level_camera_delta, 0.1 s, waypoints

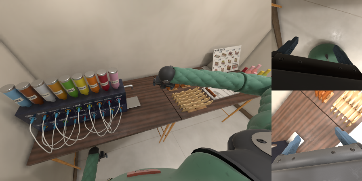R 195 520 541, 15 87 48, 95 0 -30, 108. L -343 1178 218, 0 100 0, 96 0 28, 110. Base. Camera 1607, 0 72 69, 100 0 0

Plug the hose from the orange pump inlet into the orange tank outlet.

R500500499 L500500500500500500500 B500500499
